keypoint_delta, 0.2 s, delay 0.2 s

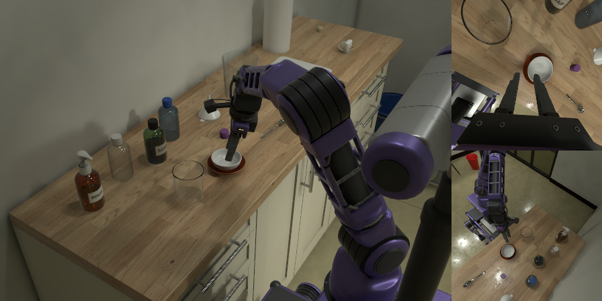R 6 758 1023, -21 95 21, 5 -21 98, 30. Camera 857, 0 59 80, 100 1 0

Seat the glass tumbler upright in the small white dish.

R477466485474493484498508482
